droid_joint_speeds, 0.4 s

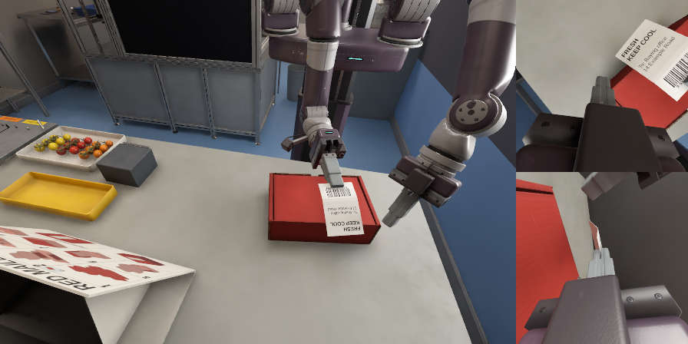R joints -31 58 38 77 8 -72 -92, 563 76 162, 90 38 -22, 20 10 98, 0. L joints 8 50 31 61 46 25 -85, 609 194 141, 35 -27 -90, -60 -80 0, 0. Torso joints 874. Base. Camera 960 24 527, -70 -23 -68, -31 95 0

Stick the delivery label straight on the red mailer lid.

[0.01, 0.01, -0.01, -0.01, -0.01, 0.01, 0.00, 0.99, -0.01, 0.03, -0.02, -0.01, -0.03, 0.01, 0.03, 1.00, 0.000, -0.178, 0.109, -0.325]
